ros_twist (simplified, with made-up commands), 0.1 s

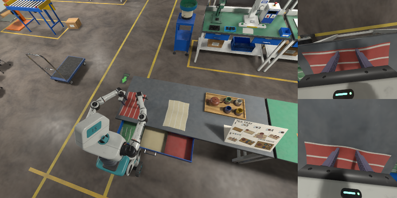R 627 -92 814, 0 5 -100, -100 -3 0, 67. L 620 123 814, 0 -5 -100, 100 4 0, 67. Base. Camera -67 -536 2284, 47 22 -85, 30 -95 -8

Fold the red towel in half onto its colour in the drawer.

right_twist: {linear: {x: 0.000, y: 0.000, z: -0.005}, angular: {x: 0.00, y: 0.00, z: 0.00}}
right_gripper: {position: 0.067}
left_twist: {linear: {x: 0.000, y: 0.000, z: -0.013}, angular: {x: 0.00, y: 0.00, z: 0.00}}
left_gripper: {position: 0.064}
cmd_vel: {linear: {x: 0.000, y: 0.000}, angular: {z: 0.00}}
